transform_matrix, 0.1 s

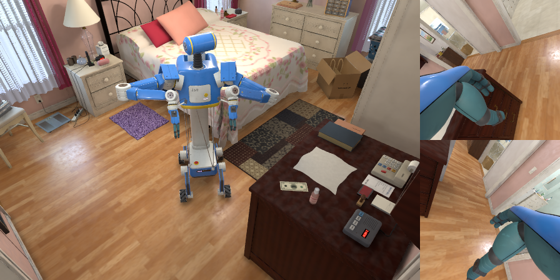R 466 -171 1006, 0 -1 -100, 100 -1 0, 96, tips 15 -13 123, 21 105 124, 4 106 126. L 467 181 1005, 0 -1 -100, -100 0 0, 48, tips 15 -15 124, 21 -78 125, 4 -79 125. Base. Camera 1867 -91 2121, -75 7 -66, 11 99 -2
right matrix: 0.006 1.000 0.000 0.466 1.000 -0.006 -0.007 -0.171 -0.007 0.000 -1.000 1.006; gripper: 0.096; thumb: 0.015 -0.013 0.123; index: 0.021 0.105 0.124; middle: 0.004 0.106 0.126
left matrix: 0.000 -1.000 0.000 0.467 -1.000 0.000 -0.005 0.181 0.005 0.000 -1.000 1.005; gripper: 0.048; thumb: 0.015 -0.015 0.124; index: 0.021 -0.078 0.125; middle: 0.004 -0.079 0.125
base: 0.000 0.000 0.000

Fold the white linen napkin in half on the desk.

right matrix: 0.006 1.000 0.002 0.466 1.000 -0.006 -0.003 -0.173 -0.003 0.002 -1.000 1.007; index: 0.021 0.106 0.124; middle: 0.004 0.107 0.125
left matrix: 0.000 -1.000 0.001 0.466 -1.000 0.000 -0.001 0.179 0.001 -0.001 -1.000 1.006; thumb: 0.015 -0.015 0.125; index: 0.021 -0.078 0.126
base: 0.003 0.018 0.040
